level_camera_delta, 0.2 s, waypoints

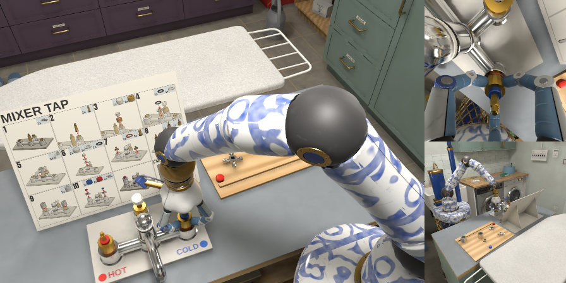R -82 791 488, 0 100 0, 73 0 69, 27, tips 0 -22 132, 19 11 132, -19 10 132. Base. Camera 853, -2 73 68, 100 3 0

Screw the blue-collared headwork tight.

R500500500500554500485t500511493i485489488m518491488 B500500500
